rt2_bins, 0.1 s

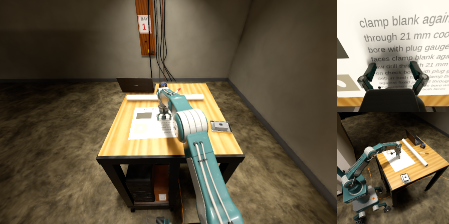R 659 167 0, -1 0 -100, 5 -100 0, 70. Base. Head -1 39. Camera 27 154 579, 78 -2 -63, -2 -100 0

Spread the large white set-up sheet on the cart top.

0 128 128 128 128 128 128 36 128 128 128 128 128
